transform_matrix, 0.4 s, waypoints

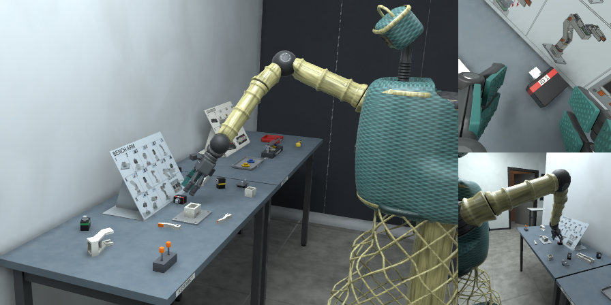R 869 127 74, 49 29 -82, 49 -87 -1, 69. Base. Camera 98 2040 764, 29 -92 -25, -95 -30 3
matrix: 0.721 0.489 0.491 0.869 0.396 -0.872 0.286 0.127 0.568 -0.011 -0.823 0.074; gripper: 0.069
base: 0.000 0.000 0.000

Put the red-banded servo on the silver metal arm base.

matrix: 0.759 0.068 0.647 0.892 0.065 -0.997 0.028 0.133 0.648 0.021 -0.762 0.079
